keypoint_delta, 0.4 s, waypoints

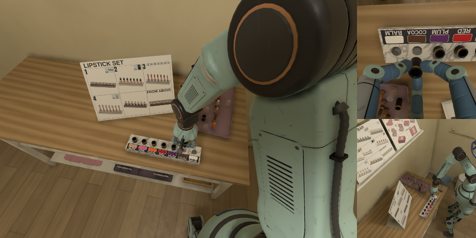R 27 642 312, 1 100 0, -73 0 68, 16, tips 0 -16 146, 12 8 146, -15 10 146. Base. Head -3 56. Camera 746, 0 83 56, 100 0 0

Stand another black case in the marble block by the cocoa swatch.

R497528497488500510510500489t500506498i495498498m508494496 B500500500
